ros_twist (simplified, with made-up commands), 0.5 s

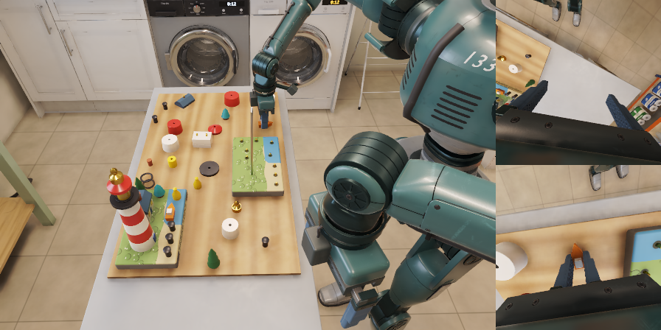R 301 -421 877, 0 0 -100, 16 99 0, 19. L 420 240 1149, 0 0 -100, 0 100 0, 110. Base. Camera 582 422 1595, -18 -67 -72, -96 27 -1

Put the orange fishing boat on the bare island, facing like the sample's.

right_twist: {linear: {x: 0.000, y: 0.000, z: 0.077}, angular: {x: 0.00, y: 0.00, z: 0.00}}
right_gripper: {position: 0.000}
left_twist: {linear: {x: 0.000, y: 0.000, z: 0.000}, angular: {x: 0.00, y: 0.00, z: 0.00}}
left_gripper: {position: 0.110}
cmd_vel: {linear: {x: 0.000, y: 0.000}, angular: {z: 0.000}}
